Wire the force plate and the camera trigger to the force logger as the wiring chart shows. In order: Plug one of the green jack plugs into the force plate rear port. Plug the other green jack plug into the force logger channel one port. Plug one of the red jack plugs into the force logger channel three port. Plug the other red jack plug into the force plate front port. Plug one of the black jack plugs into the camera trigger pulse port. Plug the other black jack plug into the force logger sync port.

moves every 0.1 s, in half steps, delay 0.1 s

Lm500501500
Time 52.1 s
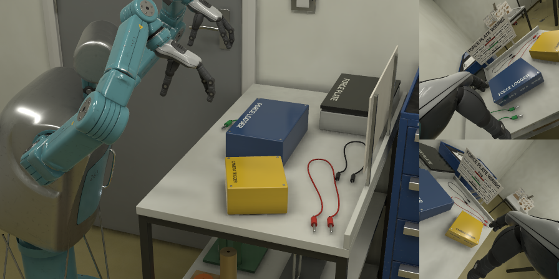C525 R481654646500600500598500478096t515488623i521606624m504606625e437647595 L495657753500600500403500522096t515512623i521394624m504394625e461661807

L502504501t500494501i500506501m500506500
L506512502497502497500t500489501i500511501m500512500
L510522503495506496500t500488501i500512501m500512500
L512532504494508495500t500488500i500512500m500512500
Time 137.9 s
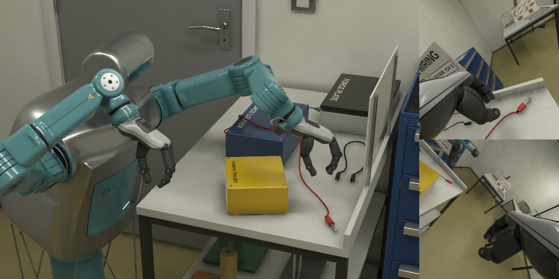C525 R466678583501599484588492453022t515528624i521565625m504565625e391657557 L562698624511599490401510490024t515473624i521434625m504434625e522663700

L518552458498482512500
L521558474497486513500
L520550485497488510500
L513536493497492507500
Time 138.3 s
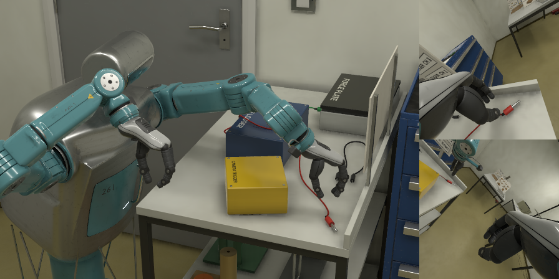C525 R466678583501599484588492453022t515528624i521565625m504565625e391657557 L566709616504599491403501478024t515473624i521434625m504434625e517671685

L507518498
L503506500
L500500500500500500500
L500500500
hold
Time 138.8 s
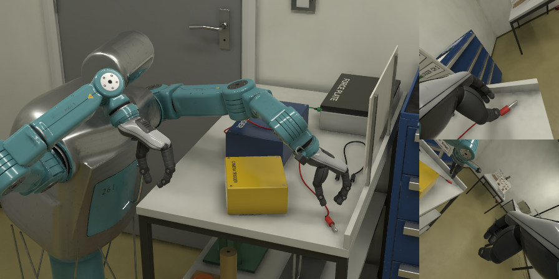C525 R466678583501599484588492453022t515528624i521565625m504565625e391657557 L567712615501599490403499475024t515473624i521434625m504434625e516674683

hold
L501504498
L501510498
L500518497499500502500
L500522497
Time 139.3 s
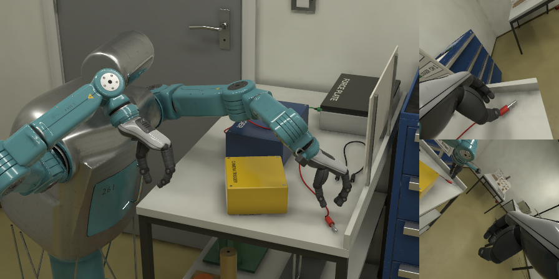C525 R466678583501599484588492453022t515528624i521565625m504565625e391657557 L567713615501599490403498475024t515473624i521434625m504434625e516674682

L501524498499500502500
L501526498499500502500
L501526498e503506503
L500524497499502502500
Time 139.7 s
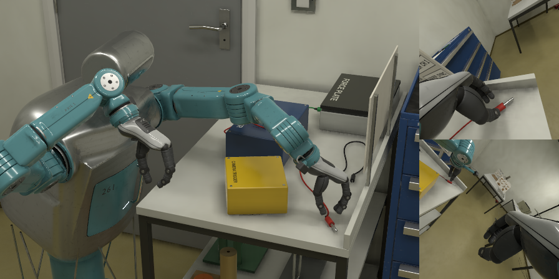C525 R466678583501599484588492453022t515528624i521565625m504565625e391657557 L567719615500599489403497475024t515473624i521434625m504434625e518677683

L498524499
L500524500
L500520500
L500514500
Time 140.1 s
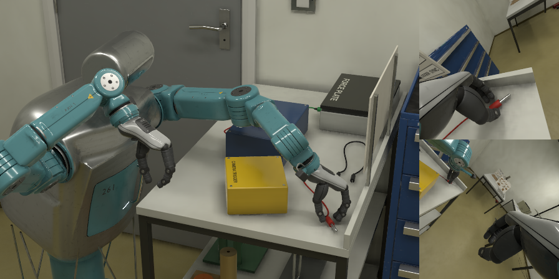C525 R466678583501599484588492453022t515528624i521565625m504565625e391657557 L567723614499599488403496476024t515473624i521434625m504434625e518678684

L500508500
hold
Lm500499501
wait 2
L498504499t500496500i500505500m500503501
L497504497
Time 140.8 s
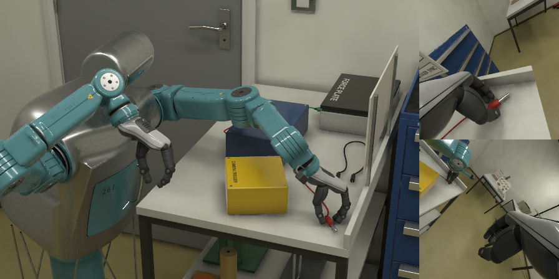C525 R465678583501599484588492453022t515528624i521565625m504565625e391657557 L567724615500599488403497476023t515472624i521434625m504434624e519679684

Lt500496500i500505500m500504501
Lt500497500i500505500m500504500
Lt500497500i500505500m500504500
Lt500497500i500505500m500504500
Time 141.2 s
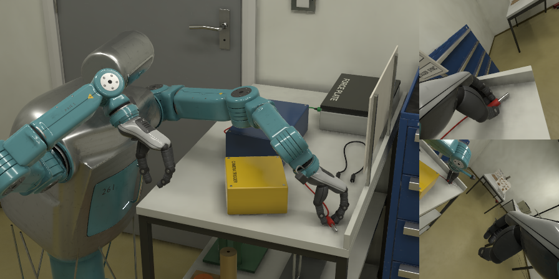C525 R466678583501599484588492453022t515528624i521565625m504565625e391657557 L567724614500599488403497476013t516468624i521440626m504440625e518679684

Lt499500500i500501500m500499501
Lt501489497i500507497m500501499
Lt502479492i499514494m500504498
Lt503472488i499518492m500508496
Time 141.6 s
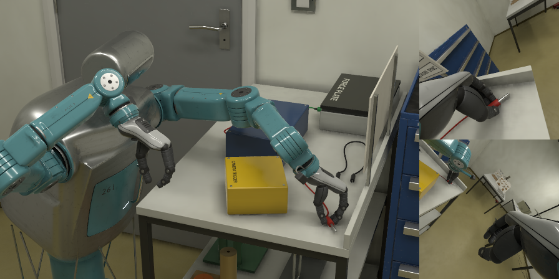C525 R465678583501599484588492453022t515528624i521565625m504565625e391657557 L567725614499599488403497476011t515467624i521442625m504441624e518679684

hold
Lt503474489i498518492m500508497
hold
hold
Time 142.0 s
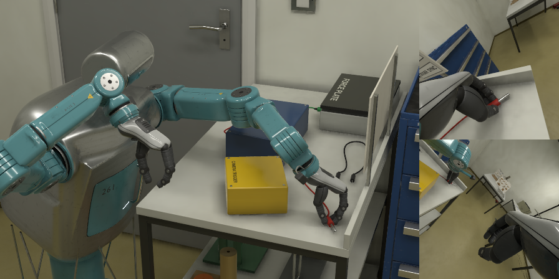C525 R465678583501599484588492453022t515528624i521565625m504565625e391657557 L567725614499599488403496476009t515466624i522443625m504441624e519679684

L500498500
L500492500
L500484500
L497476500
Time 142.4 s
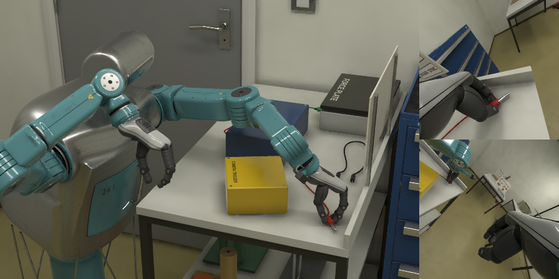C525 R466678583501599484588492453022t515528624i521565625m504565625e391657557 L567723614499599488403496476009t515466624i521443625m504441625e518679683

L497466500501498498500
L495456503502500494500
L489438514503500490500
L483424530504502488500e506450533
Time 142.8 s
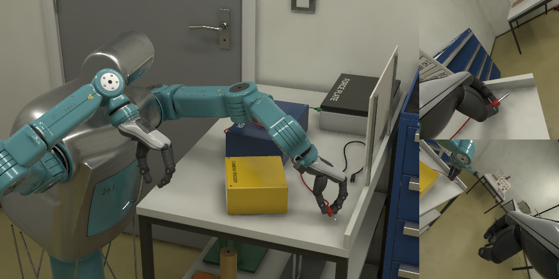C525 R466678583501599484588492453022t515528624i521565625m504565625e391657557 L566714615503599489403500476009t515466624i521443625m504441625e518674684

L481422546503502490500
L476432561502504491500
L478440572501506493500
L480446579502506494500
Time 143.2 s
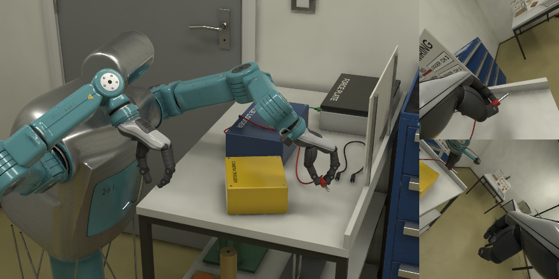C525 R466678583501599484588492453022t515528624i521565625m504565625e391657557 L562701625510599490403507478009t515466624i521443625m504441625e520666694

L483456584501504496500
L486462587501504496500e509474590
L491468591500504497500
L496472594501504498500
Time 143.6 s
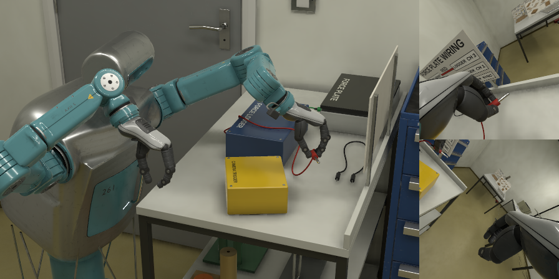C525 R466678583501599484588492453022t515528624i521565625m504565625e391658557 L559691643514599490402512482009t515466624i521443625m504441625e524660713

L501478594
L506482590501502498500
L508486592m501509496
L508488594e489510586
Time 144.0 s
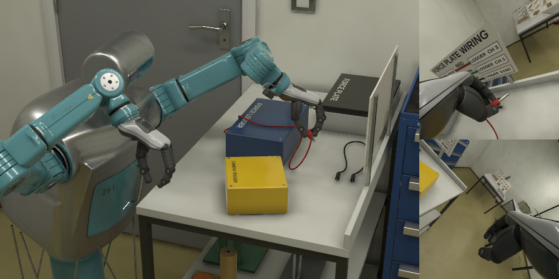C525 R466678583501599484588492453022t515528624i521565625m504565625e391658557 L559687665515598490402514484009t515466624i521443625m504441625e524661736

L507490596
L509492597
L511494594
L512496593
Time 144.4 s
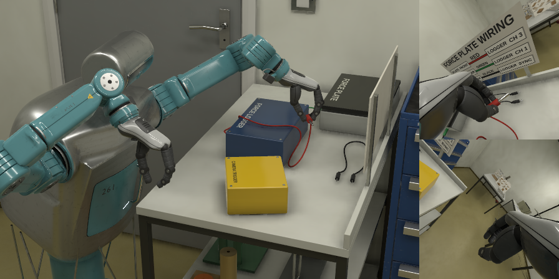C525 R466678583501599484588492453022t515528624i521565625m504565625e391657557 L561685682515598490402513484009t515466624i521443625m504441625e522664750

L512498593
L513500598500498500500
L515502599500496500500
L514504597502494501500
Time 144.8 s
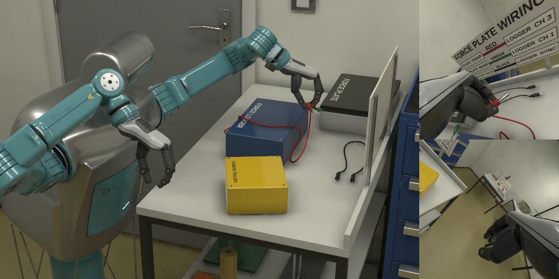C525 R466678583501599484588492453022t515528624i521565625m504565625e391657557 L564685702515598490402514483009t515466624i521443625m504441625e517671765

L514504597502492501500
L511502597500490500500
L510504598499490502500
L510506598500490503500
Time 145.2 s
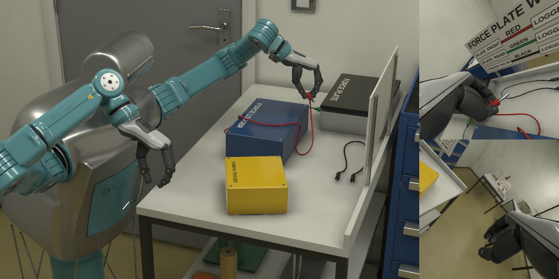C525 R466678583501599484588492453022t515528624i521565625m504565625e391657557 L566685723515598491403513477009t515466624i521443625m504441625e510680777

L509506597500488503500
L507508596502486501500
L506508595500484500500
L504512596499484502500
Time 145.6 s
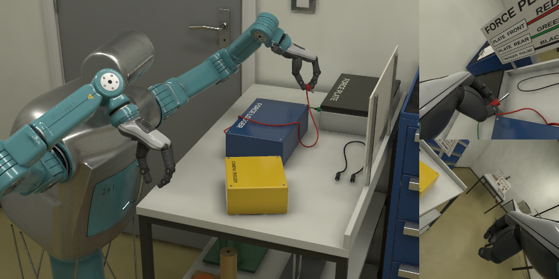C525 R466678583501599484588492453022t515528624i521565625m504565625e391657557 L568687745515599492406511467009t515466624i521443625m504441625e502688785

L503514595500482503500
L504516593500482503500
L506516595500480503500
L506518597500478503500
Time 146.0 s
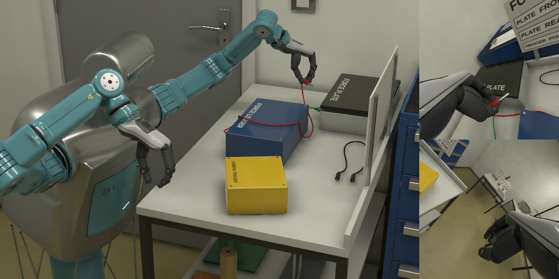C525 R466678583501599484588492453022t515528624i521565625m504565625e391657557 L569690763514599492410509457009t515466624i521443625m504441625e497692789

L504522596499476502500
L505524592499476502500
L506530590499474502500
L507534586499472504500t504474490
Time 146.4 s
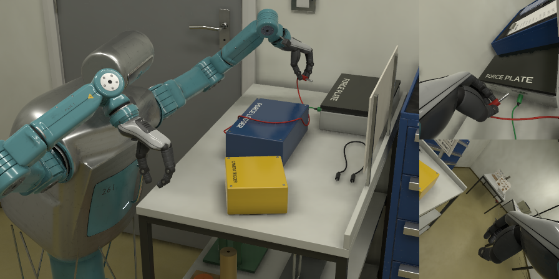C525 R466678583501599484588492453022t515528624i521565625m504565625e391657557 L570694783513599494418507443009t515466624i521443625m504441625e493696792

L507536578497468503500
L507538568497468503500
L507542558497468503500
L508544548499468502500
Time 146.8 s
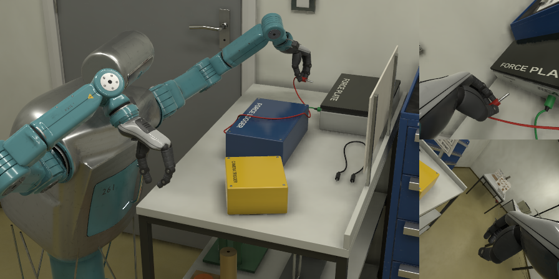C525 R466678583501599484588492453022t515528624i521565625m504565625e391657557 L572702798512599494433503426009t516466624i521443625m504442624e490697793

L510544539499468502500
L513544531499468502500
L525546520497470503500
L536546509499472502500
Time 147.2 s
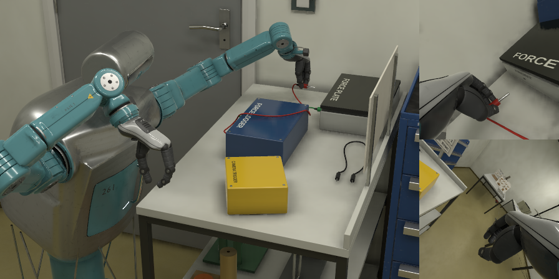C525 R466678583501599484588492453022t515528624i521565625m504565625e391657557 L574712806511599495452501412009t516466624i521443625m504442624e491697793

L541534497500480500500
L540520489500490500500
L526508490
hold
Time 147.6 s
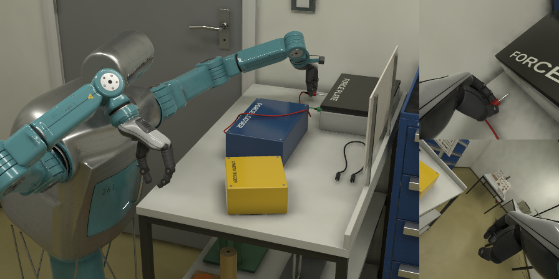C525 R466678583501599484588492453022t515528624i521565625m504565625e391657557 L583718805511599496463500407009t516466624i521443625m504442624e498693788

hold
hold
hold
L503500497
L508500494
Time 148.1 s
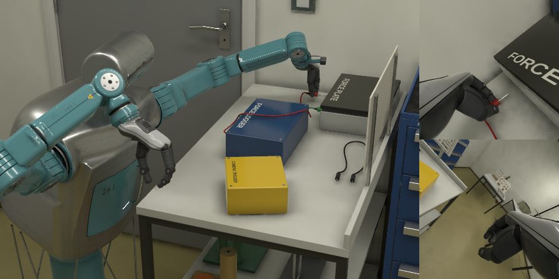C525 R466678583501599484588492453022t515528624i521565625m504565625e391657557 L583718805511599496463500407009t516466624i521443625m504442624e498693788

L513500493
L516500493
L516500493
L516500493
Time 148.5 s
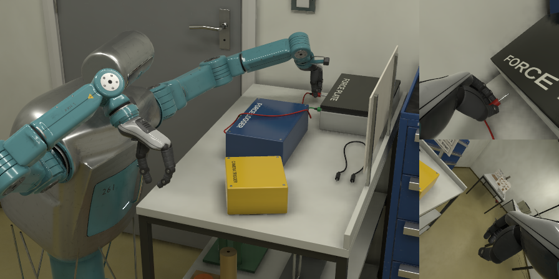C525 R466678583501599484588492453022t515528624i521565625m504565625e391657557 L585718804511599496463500407009t516466624i521443625m504442624e500692787

L512500494
L511500496
L507500498
L507500498
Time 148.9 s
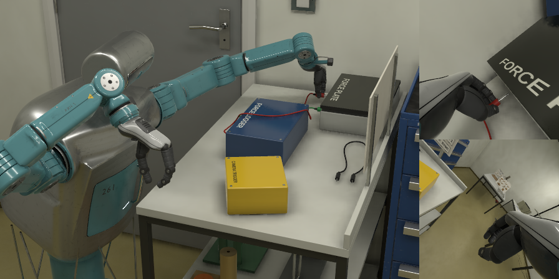C525 R466678583501599484588492453022t515528624i521565625m504565625e391657557 L588718803511599496463500407009t516466624i521443625m504442624e503691785

hold
L504500498
L504500498
L505498497
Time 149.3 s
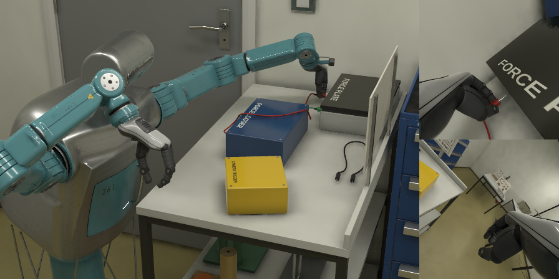C525 R466678583501599484588492453022t515528624i521565625m504565625e391657557 L589718802511599496463500407009t516466624i521443625m504442624e504690784

L504498498
L506500499
L507500498
L505500497
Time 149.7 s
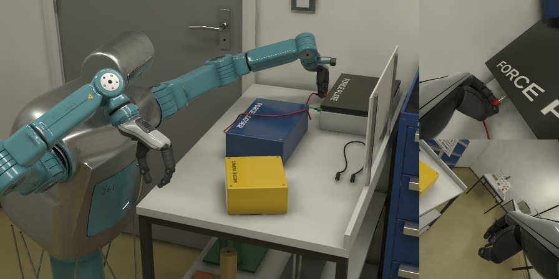C525 R466678583501599484588492453022t515528624i521565625m504565625e391657557 L590718802511599496463500407009t516466624i521443625m504442624e505690783

L504498498
hold
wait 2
L503500497
L507500495
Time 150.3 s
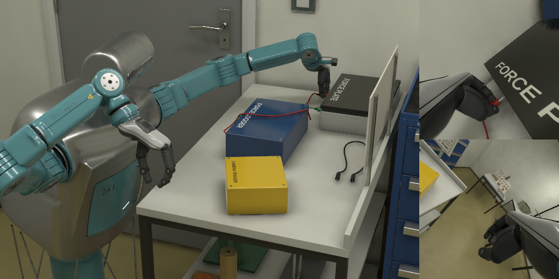C525 R466678583501599484588492453022t515528624i521565625m504565625e391657557 L591718802511599496463500407009t516466624i521443625m504442624e505690783

L509500495
L511500496
L512502494
L511502493
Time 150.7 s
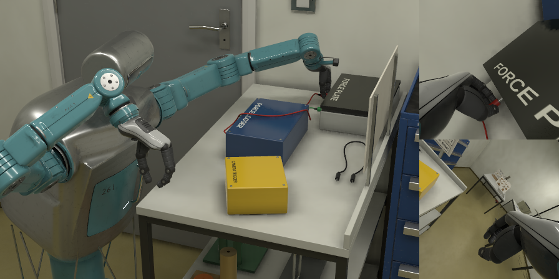C525 R465678583501599484588492453022t515528624i521565625m504565625e391657557 L592718801511599496463500407009t515466624i521443625m504442624e506689782

L509502495
L509500495
L509500495
L511500493
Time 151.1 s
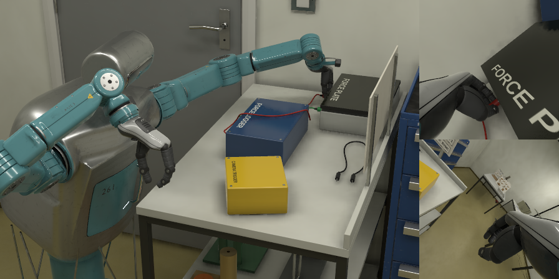C525 R465678583501599484588491453022t515528624i521565625m504565625e391657557 L593718801511599496463500407009t515466624i521443625m504442624e508689781

L513500493
L515500491
L515500491
L516500490t506473488
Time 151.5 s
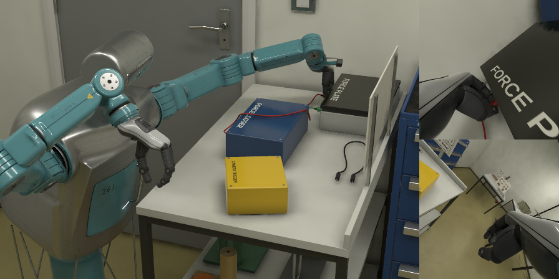C525 R465677583501599484588491453022t515528624i521565625m504565625e391657557 L594718801510599496463500407009t514466624i521443625m504442624e509688780

L518502491
L515502491
hold
L511502493
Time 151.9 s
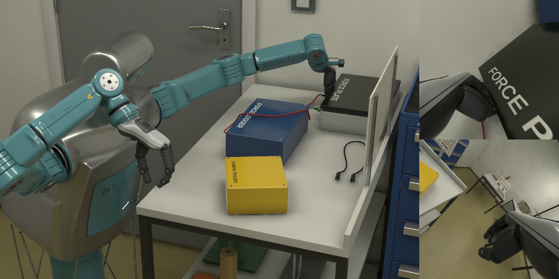C525 R465678583501599484588491453022t515528624i521565625m504565625e391657557 L596718800510599496463500407009t514466624i521443625m504442624e510688778

hold
hold
hold
L511500493
L512500492
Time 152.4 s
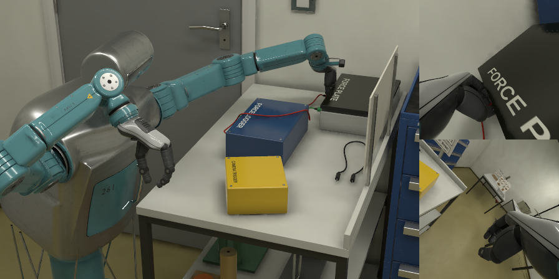C525 R465678583501599484588491453022t515528624i521565625m504565625e391657557 L596718800510599496463500407009t514466624i521443625m504442624e510688778

hold
L511500493
Lt507473489
L511502493
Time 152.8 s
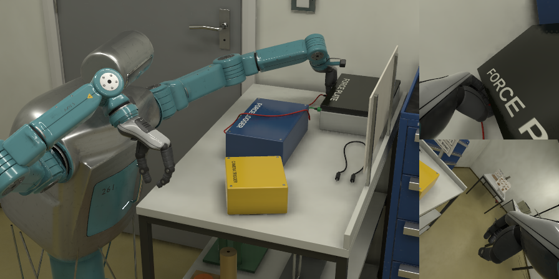C525 R465677583501599484588491453022t515528624i521565625m504565625e391657557 L597718800510599496463500407009t514466624i521443625m504442624e511688777

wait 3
L508500494
L504500495
L501500496
L500500497
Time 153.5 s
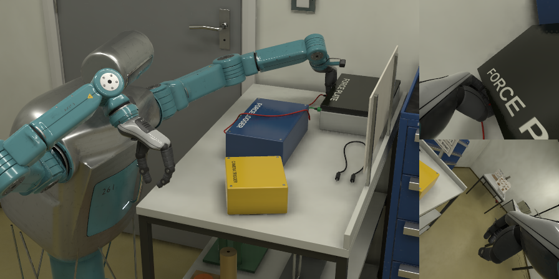C525 R465678583501599484588492453022t515528624i521565625m504565625e391657557 L596718800511599496463500407009t515466624i521443625m504442624e510688778

L498500499
L498500499
L498500499
L497500500
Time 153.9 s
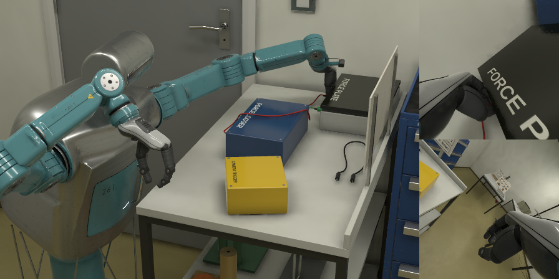C525 R466678583501599484588492453022t515528624i521565625m504565625e391657557 L596718800511599496463500407009t516466624i521443625m504442624e510688779

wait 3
Lt503486496i499509497m500505498
L500500500t499500500i500501500m500501500
Lt500501500i500499500m500499500
L498498499t500501500i500499500m500498500
L496486499t500501499i500498499m500498499
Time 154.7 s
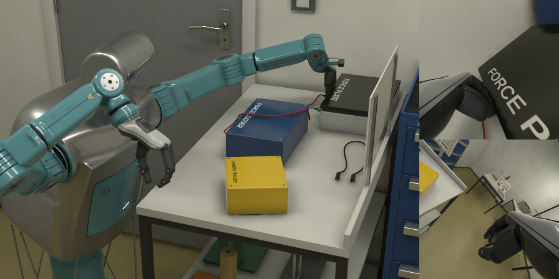C525 R466678583501599484588492453022t515528624i521565625m504565625e391657557 L596718800511599496463500407012t516468625i521441626m504441625e510688779

L493472502t500502500i500498500m500497500
L489454501500502500500t500505500i500493500m500494500
L485442503500504500500i500494500m500495501
L481434498500508500500t499503500
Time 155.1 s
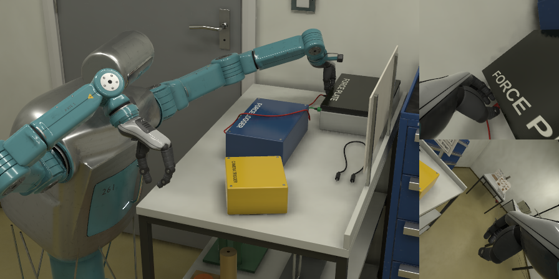C525 R466678583501599484588492453022t515528624i521565625m504565625e391657557 L595713800511599496462500407018t516470624i521437626m504437625e510687779

L478434492500512500500
L474438484500518500500
L472444480500522500500
L471456476498528499500
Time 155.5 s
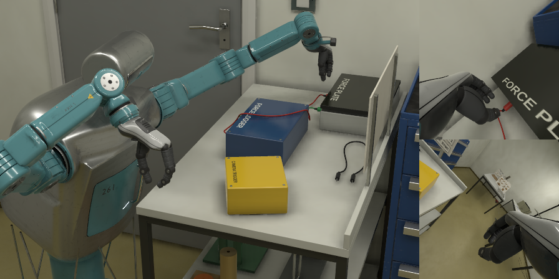C525 R466678583501599484588492453022t515528624i521565625m504565625e391657557 L590699798511599494454500411024t515473624i521434625m504434625e508685780

L467470474498534499500
L466480472498536499500
L467486471497536497500
L469490472496536499500
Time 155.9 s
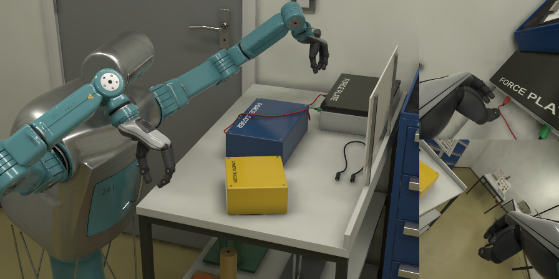C525 R466678583501599484588492453022t515528624i521565625m504565625e391657557 L583692793511599492435500424024t515473624i521434625m504434625e503687784

L470492473496536499500
L470492473496536499500
L470494470495536496500
L470496470495534496500
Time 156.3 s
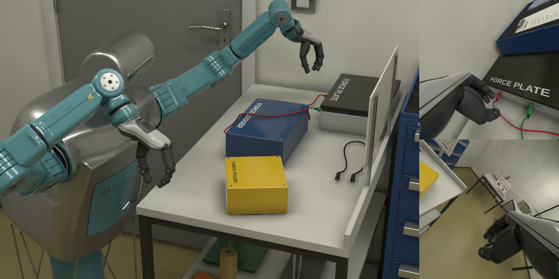C525 R466678583501599484588492453022t515528624i521565625m504565625e391657557 L576690786509599486416500446024t515473624i521434625m504434625e497691789

L469496472497534497500
L469496472496536499500
L469496472496536499500
L469496475497536497500
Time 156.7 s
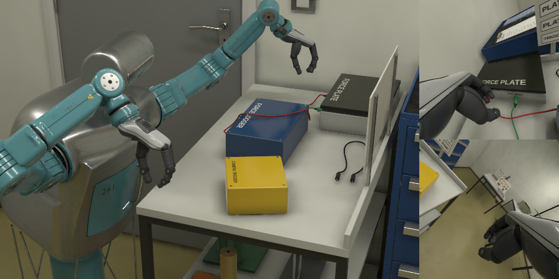C525 R466678583501599484588492453022t515528624i521565625m504565625e391657557 L569689780507598481405501469024t515473624i521434625m504434625e493694791

L469496472497536497500
L469498472494536498500
L467498471494536498500
L467498474497536497500
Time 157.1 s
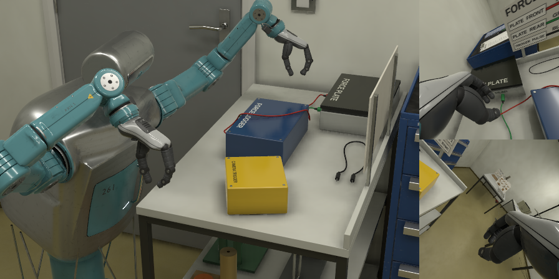C525 R466678583501599484588492453022t515528624i521565625m504565625e391657557 L563688774504597478400503491024t515473624i521434625m504434625e490696793

L469500472497536497500
L469500472497534497500
L469502472496534499500
Re500500500 L470502473496536499500e485500506
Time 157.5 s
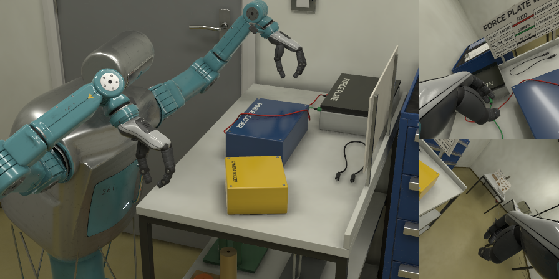C525 R466678583501599484588492453022t515528624i521565625m504565625e391657557 L557688768501597476402505517024t515473624i521434625m504434625e488698794

L471502472497536497500
L471500472495536496500
L470498470494536498500
L470500470496536499500
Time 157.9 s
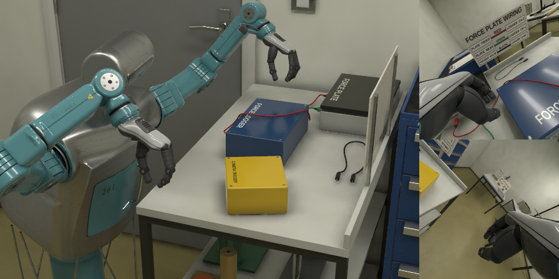C525 R466678583501599484588492453022t515528624i521565625m504565625e391657557 L550688762496596474409508541024t515473624i521434625m504434625e486698795

L470500470497536497500
L471500469497536497500
L471500469497534497500
L470500470497534497500
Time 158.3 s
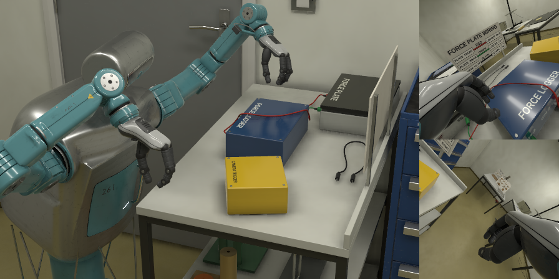C525 R466678583501599484588492453022t515528624i521565625m504565625e391657557 L543688755490596473425511565024t515473624i521434625m504434625e486699795

L469500472496536499500
L469500472496536499500
L470500470497536497500
L470500470497536497500
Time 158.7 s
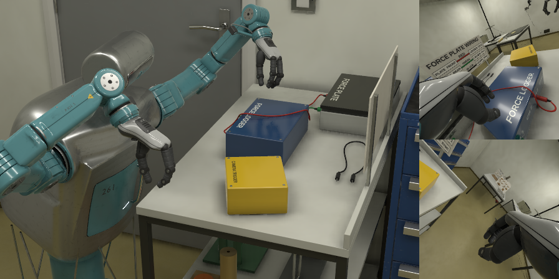C525 R466678583501599484588492453022t515528624i521565625m504565625e391657557 L537688750486595474442514580024t515473624i521434625m504434625e486699795

L471500472497534497500
L478500477497528497500
L483500483496520499500
L489500491497512500500
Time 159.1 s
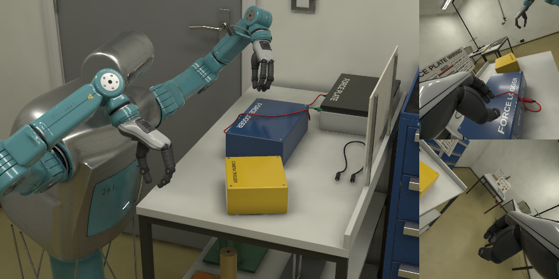C525 R466678583501599484588492453022t515528624i521565625m504565625e391657557 L531688744482595476463516591024t515473624i521434625m504434625e487698794

L497500497
hold
hold
hold
